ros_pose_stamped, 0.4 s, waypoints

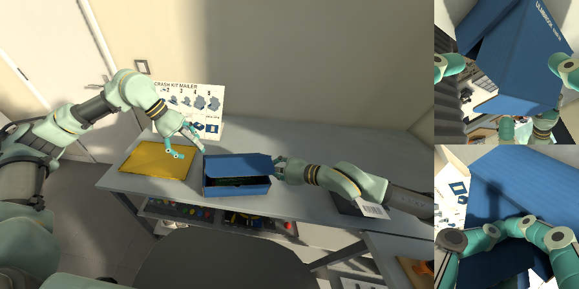R 497 -121 962, 55 62 -56, -84 37 -40, 0, tips 0 -5 145, 7 1 145, -10 8 147. L 457 159 1062, 8 -52 -85, 100 1 9, 87, tips 0 52 147, 44 -26 147, -45 -26 147. Base. Head 9 42. Camera 108 14 1407, 73 12 -67, 16 -99 0
right_pose: {position: {x: 0.4969, y: -0.1210, z: 0.9623}, orientation: {x: -0.555, y: 0.687, z: 0.079, w: 0.462}}
right_gripper: {position: 0.0004}
right_thumb: {thumb_x: 0.0000, thumb_y: -0.0052, thumb_z: 0.1450}
right_index: {index_x: 0.0070, index_y: 0.0007, index_z: 0.1448}
right_middle: {middle_x: -0.0097, middle_y: 0.0078, middle_z: 0.1471}
left_pose: {position: {x: 0.4571, y: 0.1586, z: 1.0623}, orientation: {x: 0.687, y: 0.674, z: -0.159, w: 0.219}}
left_gripper: {position: 0.0869}
left_thumb: {thumb_x: 0.0000, thumb_y: 0.0516, thumb_z: 0.1469}
left_index: {index_x: 0.0443, index_y: -0.0258, index_z: 0.1467}
left_middle: {middle_x: -0.0446, middle_y: -0.0258, middle_z: 0.1465}
base: {forward: 0.0000, left: 0.0000, turn_left: 0.000}
head: {pan: 0.166, tilt: 0.733}

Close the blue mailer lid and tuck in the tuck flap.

right_pose: {position: {x: 0.4966, y: -0.1213, z: 0.9618}, orientation: {x: -0.555, y: 0.686, z: 0.082, w: 0.463}}
right_gripper: {position: 0.0277}
right_thumb: {thumb_x: 0.0000, thumb_y: 0.0178, thumb_z: 0.1294}
right_index: {index_x: -0.0218, index_y: -0.0126, index_z: 0.1205}
right_middle: {middle_x: 0.0194, middle_y: -0.0116, middle_z: 0.1210}
left_pose: {position: {x: 0.4679, y: 0.0632, z: 1.0809}, orientation: {x: 0.700, y: 0.698, z: -0.149, w: 0.005}}
left_gripper: {position: 0.0970}
left_thumb: {thumb_x: 0.0000, thumb_y: 0.0564, thumb_z: 0.1469}
left_index: {index_x: 0.0491, index_y: -0.0282, index_z: 0.1467}
left_middle: {middle_x: -0.0492, middle_y: -0.0282, middle_z: 0.1466}
base: {forward: -0.0002, left: 0.0000, turn_left: 0.000}
